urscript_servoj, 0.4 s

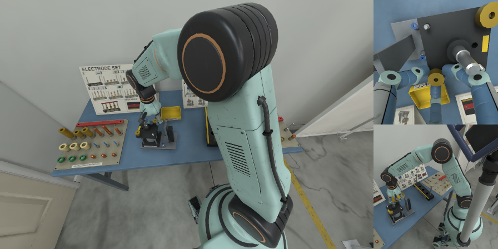R joints -20 22 98 -3 54 -2, 460 171 1009, 0 0 -100, 91 41 0, 24, tips 0 -20 147, 17 10 147, -18 11 147. Torso joints 280. Base. Head -24 54. Camera 39 180 1520, 53 -24 -81, -41 -91 0
servoj([-0.3517, 0.3776, 1.7064, -0.0515, 0.9348, -0.0400])
rq_move(212)
set_thumb([0.000, -0.020, 0.147])
set_index([0.017, 0.010, 0.147])
set_middle([-0.018, 0.011, 0.147])
set_torso([0.280])
set_base([0.000, 0.000, 0.0000])
set_head([-0.4194, 0.9485])

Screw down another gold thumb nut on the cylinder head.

rq_move(248)
set_thumb([0.000, -0.006, 0.141])
set_index([0.000, 0.000, 0.139])
set_middle([-0.001, 0.000, 0.138])
set_base([0.000, 0.000, -0.0001])
